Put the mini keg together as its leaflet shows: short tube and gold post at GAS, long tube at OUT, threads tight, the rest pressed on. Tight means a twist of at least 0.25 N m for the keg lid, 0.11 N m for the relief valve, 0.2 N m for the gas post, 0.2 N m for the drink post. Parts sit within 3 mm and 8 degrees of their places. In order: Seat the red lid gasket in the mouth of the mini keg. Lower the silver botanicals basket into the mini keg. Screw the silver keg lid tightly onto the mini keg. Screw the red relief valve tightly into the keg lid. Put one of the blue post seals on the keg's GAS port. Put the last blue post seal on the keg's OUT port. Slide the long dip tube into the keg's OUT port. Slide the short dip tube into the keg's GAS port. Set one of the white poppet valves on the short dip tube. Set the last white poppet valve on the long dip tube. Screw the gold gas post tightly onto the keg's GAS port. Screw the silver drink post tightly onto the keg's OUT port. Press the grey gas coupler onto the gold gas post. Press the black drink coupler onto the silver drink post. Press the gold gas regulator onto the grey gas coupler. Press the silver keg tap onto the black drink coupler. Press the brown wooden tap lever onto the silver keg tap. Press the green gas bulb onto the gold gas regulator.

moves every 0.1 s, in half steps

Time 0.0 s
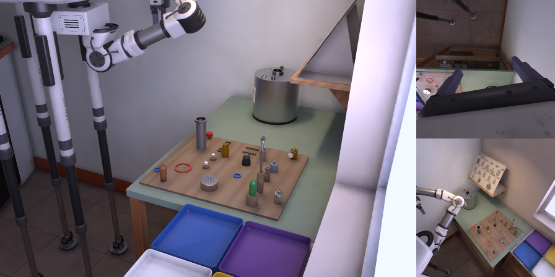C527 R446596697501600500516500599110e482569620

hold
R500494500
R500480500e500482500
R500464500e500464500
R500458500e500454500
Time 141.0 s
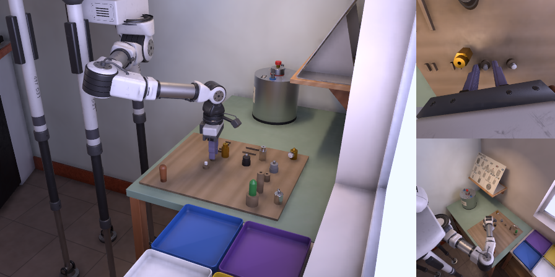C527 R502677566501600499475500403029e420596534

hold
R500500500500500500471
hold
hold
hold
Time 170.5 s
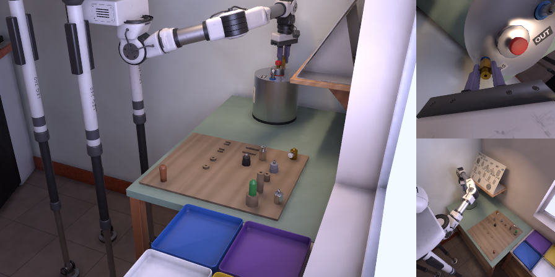C527 R577629682501600500412501452024e519574612

R500500500500614500500
R500500500500614500500
R500500500500606500500
R500500500500570500500
hold
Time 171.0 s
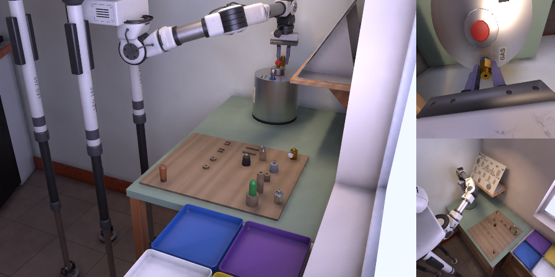C527 R577629682501600500405501531024e519570612

hold
hold
R500500500500500500515
R500500500500500500509
hold
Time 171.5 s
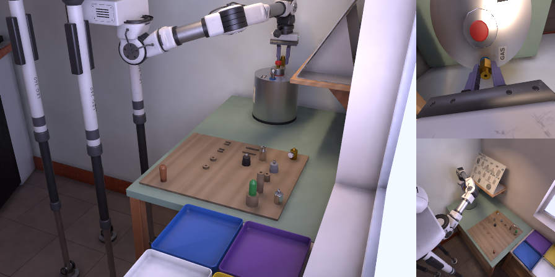C527 R577629682501600500405501531024e519570612

hold
hold
hold
hold
hold
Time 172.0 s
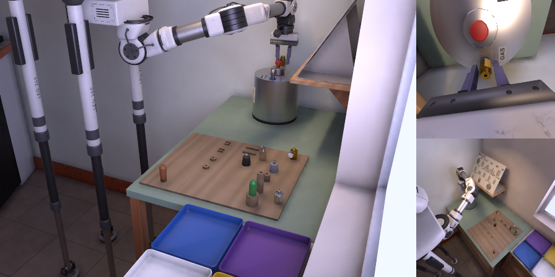C527 R577629682501600500405501531033e519570612

R500500500500478500500
R500500500500436500500
R500500500500402500500
R500500500500390500500
R502500501500390500500
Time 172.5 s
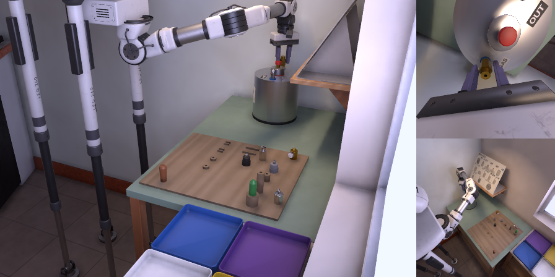C527 R577629682501600500404501473033e519572612

R500500500500390500500
R500500500500390500500
R500500500500390500500
R500500500500388500500
R500500500500388500500
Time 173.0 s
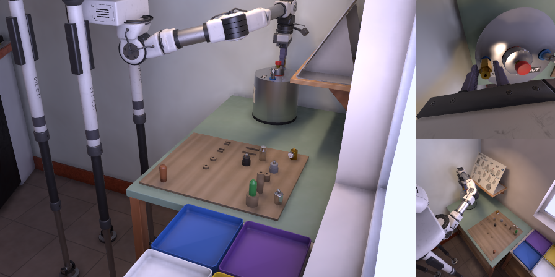C527 R577629682501600500469500405033e520575612

R500500500500390500500
R500500500500390500500
R500500500500390500500
R500500500500390500500
R500500500500390500500
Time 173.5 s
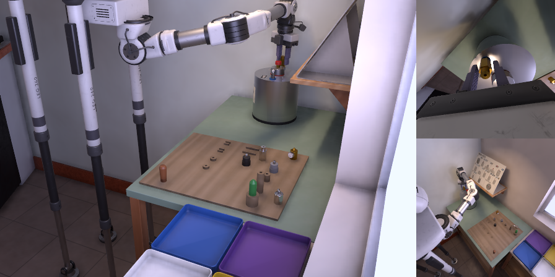C527 R577629682501600500569499427033e521578611

R500502500500390500500
R499500502500390500500
R499500502500388500500
R500500500500388500500
R500502500500390500500
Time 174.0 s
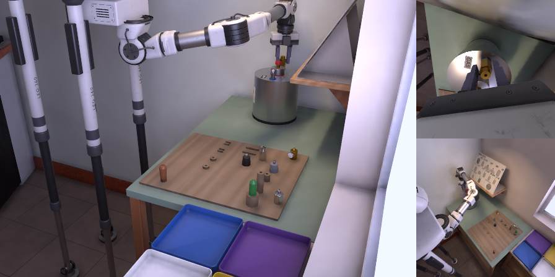C527 R577629682501600500599499517033e521580611

R500500500500390500500
R500500500499390502500
R500498500499390502500
R500500500502390501500
R500500500502388501500
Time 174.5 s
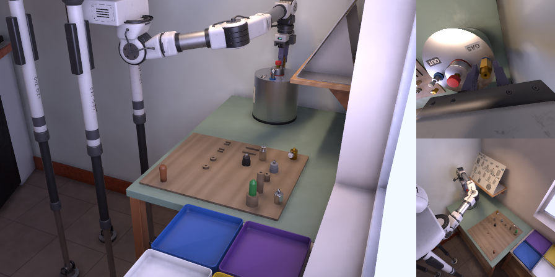C527 R577629682500600500541499591033e521582611

R501500498500388500500
R500500500500390500500
R498500499500390500500
R498500499500414500500
R500500500500454500500
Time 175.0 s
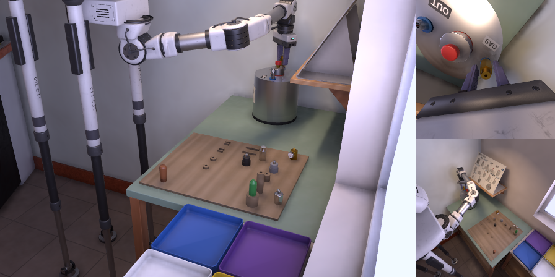C527 R576629682500600500457500590033e521583611

hold
hold
R500500500500502500493
hold
hold
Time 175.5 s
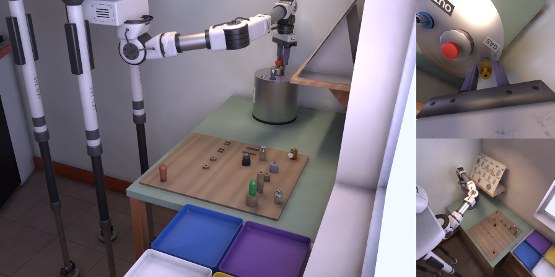C527 R577629682500600500455500589033e521583611

hold
R500500500500500500493
hold
R500500500500500500493
hold
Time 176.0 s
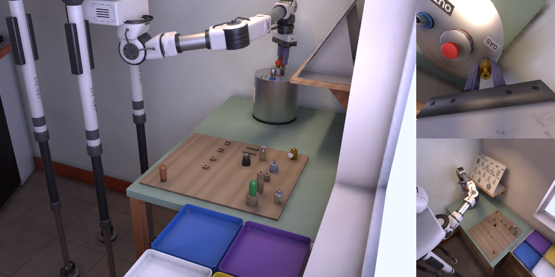C527 R577629682500600500455500589025e521583611

R500500500500524500493
R500500500500566500500
R500500500500598500500
R500500500500608500500
R501500498498610499500e500500500
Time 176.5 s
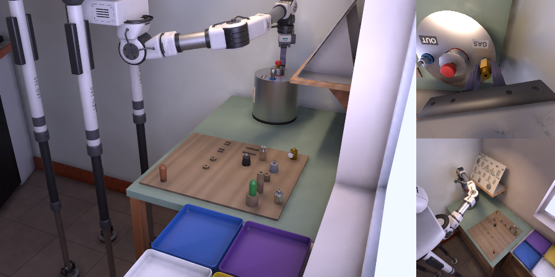C527 R577629682500600501521499598025e521582611

R501500498498612499500
R501500498500612500500
R501500498500612500500
R501500498498612499500
R501500498498612499500
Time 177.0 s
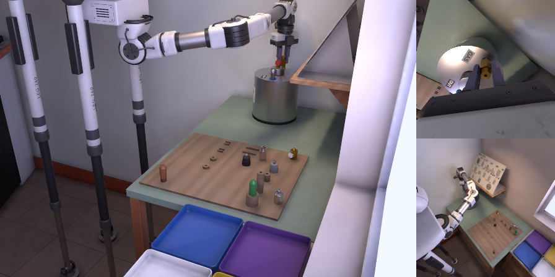C527 R577629682501600500593499535025e521582611

R501500498500612500500
R501500498500612500500
R501500498499612502500
R501500498499612502500
R501500498500612500500
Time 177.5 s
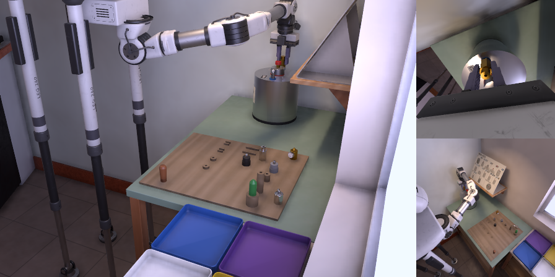C527 R577629682501600500586500449025e521579611

R499500497500612500500
R499500497499612502500
R499500497499610502500
R498500499499610502500
R498500499499612502500
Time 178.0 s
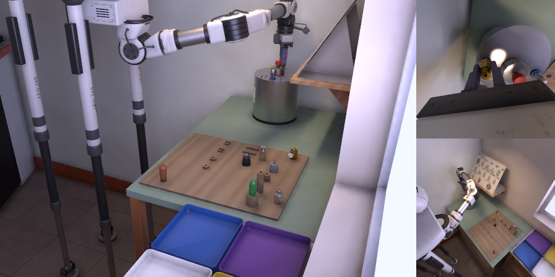C527 R577629682501600500496500400025e520577611

R498500499500612500500
R498500499500612500500
R498500499499612502500
R500500500499612502500
R500500500500612500500
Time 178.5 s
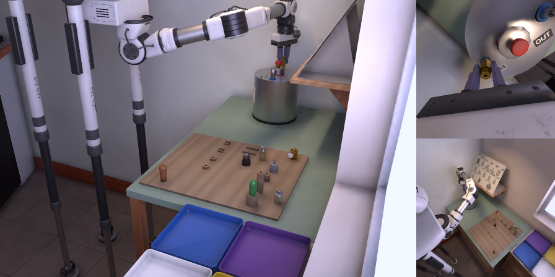C527 R577629682501600500414501449025e519574612

R500500500500612500500
R500500500500610500500
R500500500500610500500
R500500500500588500500
R500500500500546500500
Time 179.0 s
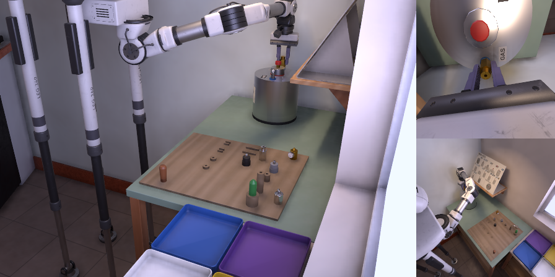C527 R577629682501600500406501534025e519570612

R500500500500514500500
hold
hold
R500500500500500500514
R500500500500500500509
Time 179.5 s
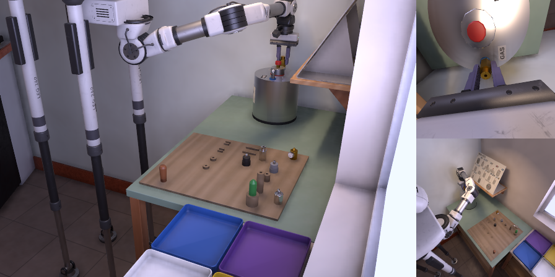C527 R577629682501600500407501536025e518570612

hold
hold
hold
hold
hold
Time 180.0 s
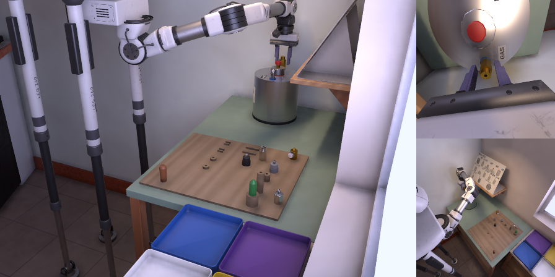C527 R577629682501600500407501536038e518570612

hold
hold
hold
R500500500500476500500
R500500500500434500500
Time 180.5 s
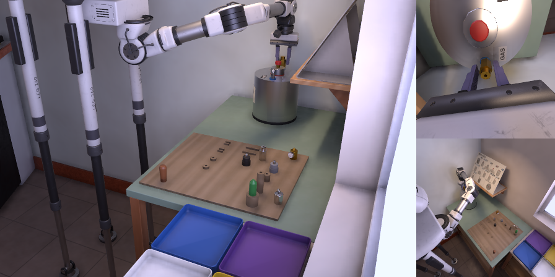C527 R577629682501600500403501525034e518570612

R500500500500402500500
R500502500500392500500
R500500500500390500500
R500500500500390500500
R500500500500388500500
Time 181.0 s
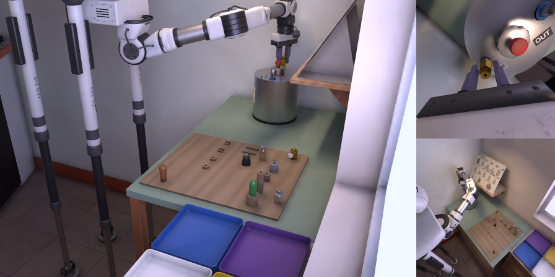C527 R577629682501600500424501435034e519573612

R500502500500388500500
R502500501500390500500
R502500501500390500500
R500500500500390500500
R500500500500390500500
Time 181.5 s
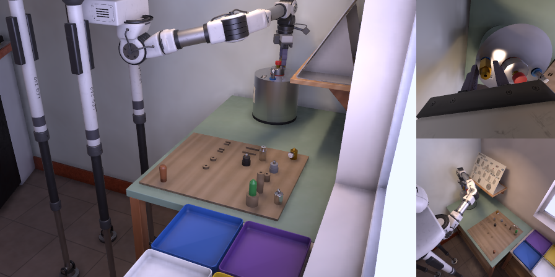C527 R577629682500600500503500400034e520576611

R500500500500390500500
R500500500500390500500
R500500500500390500500
R500500500500388500500
R500500500500388500500
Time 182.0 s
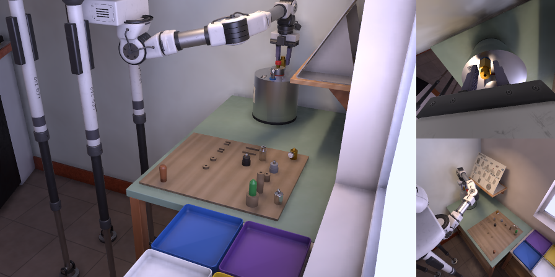C527 R577629682501600500585499447034e521579611

R499500502500390500500
R499500502500390500500
R500500500500390500500
R498500499500390500500
R498500499502390501500
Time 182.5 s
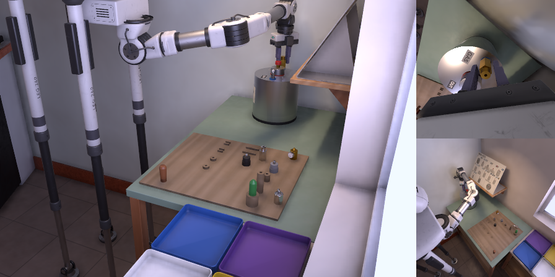C527 R577629682501600500591499540034e521581611

R500500500500388500500
R500500500500388500500
R500500500500390500500
R500500500499390502500
R500500500500390500500
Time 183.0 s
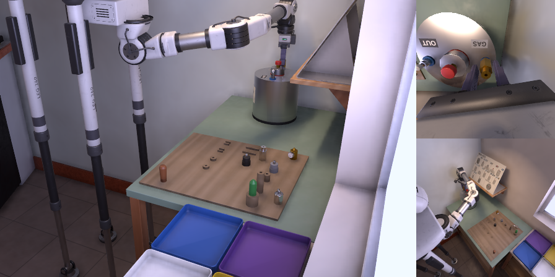C527 R577629682501600500517500599034e521582611

R500502500500390500500
R501500498500414500500
R500500500500454500500
hold
hold
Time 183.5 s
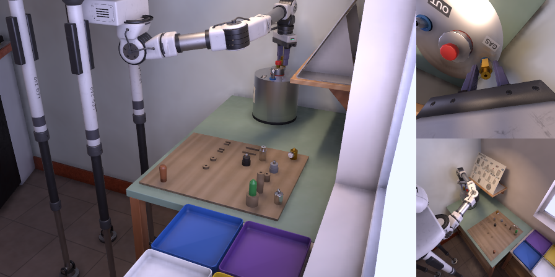C527 R577629682501600500459500591034e521583611

R500500500500500500493
hold
hold
R500500500500502500493
R500500500500502500493
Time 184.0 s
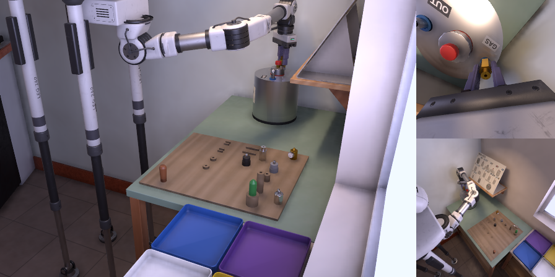C527 R577629682501600500459500591025e521583611

hold
R500500500500522500500
R500500500500564500493e503506504
R500500500500598500500
R500500500500610500500
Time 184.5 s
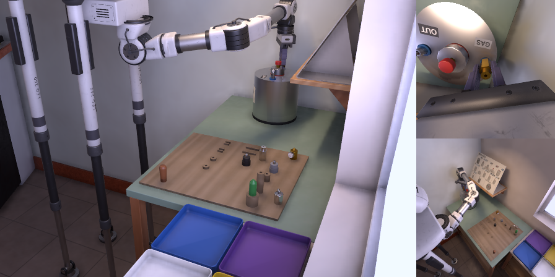C527 R577629682501600500506500600025e522584611

R500500500500610500500
R501500498500610500500
R501500498499610502500
R501500498499610502500
R501500498500612500500
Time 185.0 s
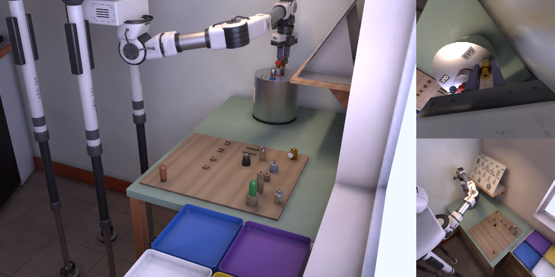C527 R577629682501600500586499551025e521582611

R501500498500612500500
R501500498500610500500
R501500498500610500500
R501500498500612500500
R501500498499612502500
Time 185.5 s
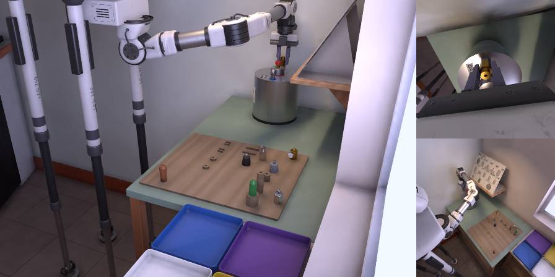C527 R577629682501600500594499465025e521580611

R501500498499610502500
R501500498500610500500
R501500498500610500500
R499500497500610500500
R501500498500610500500
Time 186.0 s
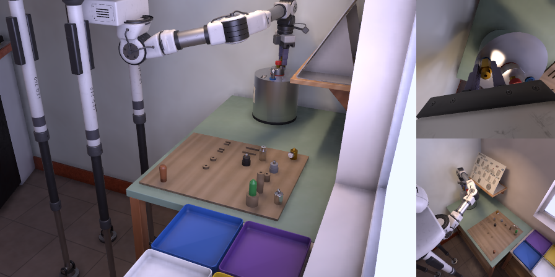C527 R577629682501600500514500401025e520578611

R500500500500612500500
R500500500500612500500
R500500500500610500500
R500500500500610500500
R500500500500610500500
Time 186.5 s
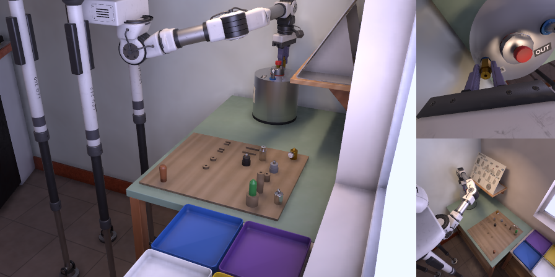C527 R577630682501600500425501434025e520575611

R500500500500610500500
R500500500500610500500
R500500500500612500500
R500500500500612500500
R500500500500588500500
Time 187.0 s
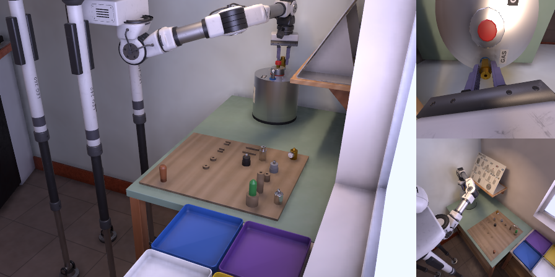C527 R577630682501600500401501516025e519571612

R500500500500546500500
hold
hold
hold
R500500500500498500515
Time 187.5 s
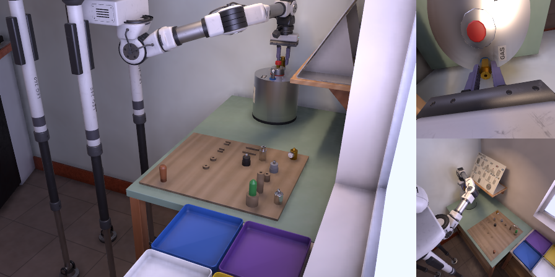C527 R577630682501600500407501536025e519570612

R500500500500498500509
hold
hold
hold
hold
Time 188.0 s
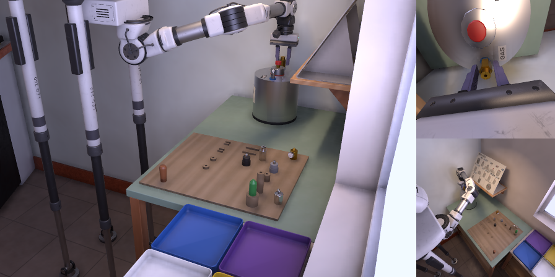C527 R577630682501600500406501535034e519570612

R500500500500478500500
R500500500500436500500
R500500500500402500500
R500500500500390500500
R500500500500390500500
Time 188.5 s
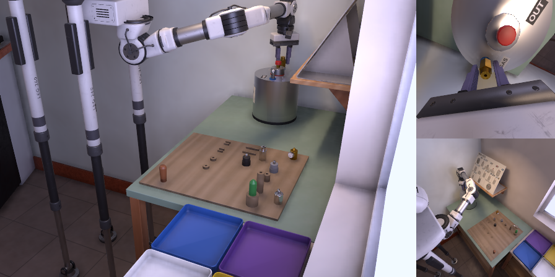C527 R577629682501600500405501468034e519572612

R500500500500390500500
R500500500500390500500
R500500500500390500500
R500500500500390500500
R502500501500390500500
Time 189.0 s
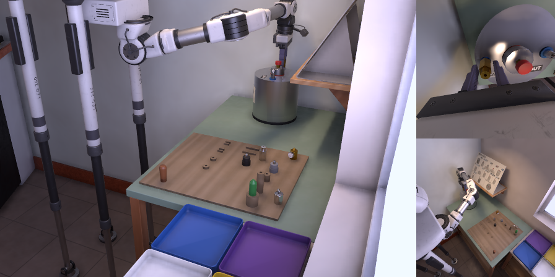C527 R577629682501600500474500404034e520576611

R500500500500390500500
R500500500500388500500
R500500500500388500500
R500500500500390500500
R500500500500390500500
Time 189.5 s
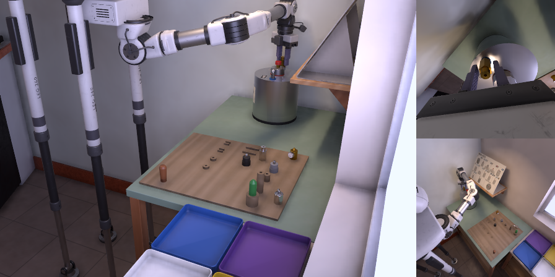C527 R577629682501600500566500425034e521578611

R500500500500390500500
R500500500500390500500
R499500502500390500500
R500500500500388500500
R500500500500388500500
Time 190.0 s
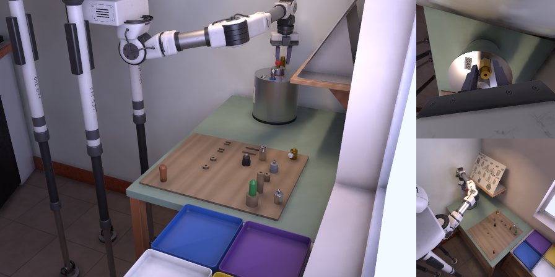C527 R577629682501600500599499513034e521580611

R500500500500414500500
R500500500500456500500
R500500500
hold
R500500500500500500493
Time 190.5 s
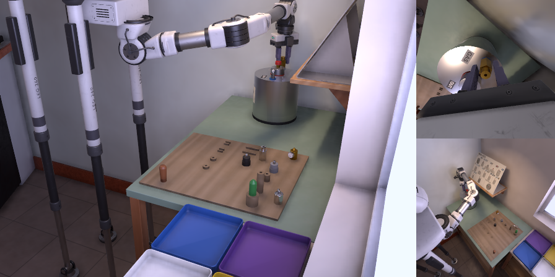C527 R577629682501600500591499541034e521581611

hold
hold
hold
R500500500500500500493
hold
